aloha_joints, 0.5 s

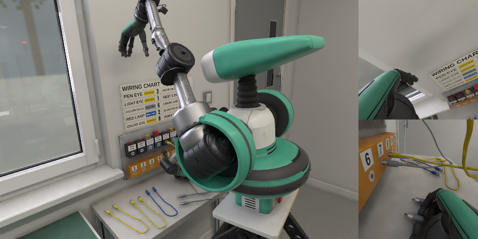R joints 81 18 -126 71 -115 94 15, 499 -265 -1, 40 -34 -85, -52 -85 10, 6, tips 17 31 106, 18 63 108, 6 43 74, -10 40 66, -21 39 60. L joints 142 -16 -84 11 -91 100 -153, 515 -20 690, 3 0 -100, -100 0 -3, 96, tips 15 12 123, 21 -106 124, 4 -106 125, -13 -107 122, -28 -104 102. Torso joints 319. Base. Camera -227 649 666, 60 -75 -27, -79 -61 -5
[2.478, -0.272, -1.474, 0.186, -1.585, 1.743, -2.678, 1.00, 0.015, 0.012, 0.123, 0.021, -0.106, 0.124, 0.004, -0.106, 0.125, -0.013, -0.107, 0.122, -0.028, -0.104, 0.102, 1.410, 0.321, -2.197, 1.231, -2.015, 1.646, 0.265, 0.07, 0.017, 0.031, 0.106, 0.018, 0.063, 0.108, 0.006, 0.043, 0.074, -0.010, 0.040, 0.066, -0.021, 0.039, 0.060, 0.319, 0.000, 0.000, 0.000]

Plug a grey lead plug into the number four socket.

[2.478, -0.272, -1.475, 0.186, -1.585, 1.743, -2.678, 1.00, 0.015, 0.012, 0.123, 0.021, -0.106, 0.124, 0.004, -0.106, 0.125, -0.013, -0.107, 0.122, -0.028, -0.104, 0.102, 1.422, 0.359, -2.177, 1.281, -2.030, 1.588, 0.305, 0.07, 0.017, 0.031, 0.106, 0.018, 0.062, 0.108, 0.007, 0.043, 0.075, -0.010, 0.040, 0.067, -0.021, 0.039, 0.060, 0.319, 0.000, 0.000, 0.000]
